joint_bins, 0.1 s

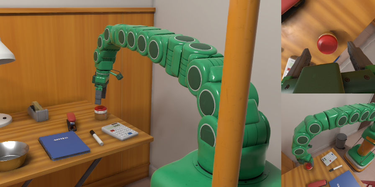R joints 13 27 -3 3 6 27 -55, 909 -102 102, 8 8 -99, 73 -68 0, 89. Camera -405 638 584, 77 -58 -29, -60 -80 2

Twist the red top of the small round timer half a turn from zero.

127 131 128 125 122 131 131 241
